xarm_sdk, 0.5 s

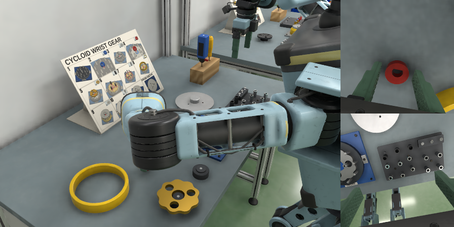R 383 -201 268, 0 0 -100, 0 -100 0, 110. L 478 274 22, 0 0 -100, -17 99 0, 48. Base. Camera 12 855 688, 46 -70 -54, -84 -54 0
right.set_servo_cartesian([382.8, -200.9, 268.3, -180.0, 0.0, 0.0])
right.set_gripper_position(850)
left.set_servo_cartesian([478.4, 273.6, 22.4, 179.8, 0.1, -170.1])
left.set_gripper_position(371)
base.move(0.0, 0.0, 0.0)

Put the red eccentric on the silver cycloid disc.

right.set_servo_cartesian([382.9, -200.8, 268.5, -180.0, 0.0, 0.0])
left.set_servo_cartesian([477.3, 274.1, 15.7, 179.9, 0.2, -170.1])
base.move(-0.2, -0.1, 0.0)
